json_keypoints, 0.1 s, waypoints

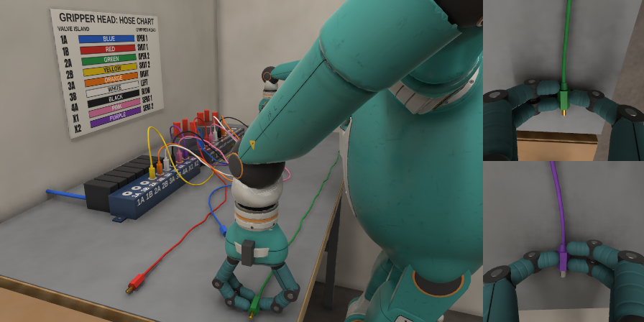R 501 -567 1, 1 0 -100, 100 3 1, 8, tips 0 -13 128, 12 12 130, -12 12 130. L 216 438 1, 1 -2 -100, -100 -1 -1, 10, tips 0 14 129, 12 -12 130, -12 -12 130. Base. Camera 68 878 391, 34 -88 -32, -93 -36 -1
{"right": {"points": [499.3, -566.7, 121.2, 487.0, -567.0, 1.0, 515.1, -566.1, 1.4], "thumb": [0.0, -13.5, 128.3], "index": [11.5, 11.6, 129.8], "middle": [-11.5, 11.9, 129.6]}, "left": {"points": [215.3, 439.5, 120.9, 201.5, 437.4, 0.8, 231.1, 437.7, 1.0], "thumb": [0.0, 14.2, 128.6], "index": [11.5, -12.5, 130.0], "middle": [-11.5, -12.4, 129.8]}, "base": [0.0, 0.0, 0.000]}

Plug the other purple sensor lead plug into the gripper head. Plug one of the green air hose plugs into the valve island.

{"right": {"points": [500.7, -563.2, 137.0, 491.9, -563.5, 16.9, 511.9, -562.7, 17.1], "thumb": [0.0, 1.4, 119.0], "index": [11.5, -0.6, 122.6], "middle": [-11.5, 1.0, 123.2]}, "left": {"points": [221.6, 435.2, 136.9, 212.6, 433.2, 16.8, 232.8, 433.4, 17.0], "thumb": [0.0, 0.3, 119.2], "index": [11.5, -1.1, 123.1], "middle": [-11.5, -0.9, 123.3]}, "base": [0.2, 0.7, 0.000]}
